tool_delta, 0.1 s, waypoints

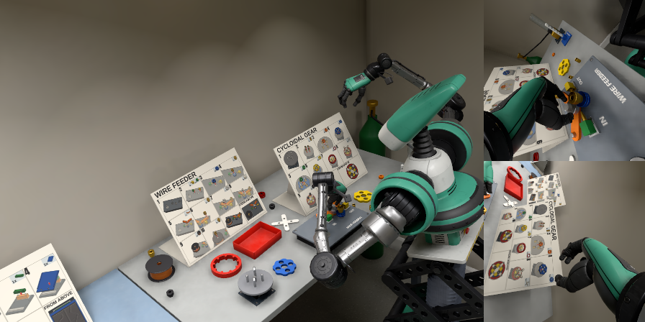R 355 833 1937, -22 95 24, -96 -16 -23, 32, tips 15 23 124, 24 70 125, 6 70 125, -10 40 66, -22 39 60. L 221 1090 1581, -20 95 25, -73 2 -68, 16, tips 15 -25 125, 15 -68 126, 7 -44 74, -10 -40 66, -21 -39 59. Base. Camera 1169, -6 48 88, 99 12 0

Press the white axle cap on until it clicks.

R500500499501500501501t500499500i500500500m500500500r500499499l500499500 L500500500500500500499t500500500i500500500m500501500r500500500l500500500 B500500499
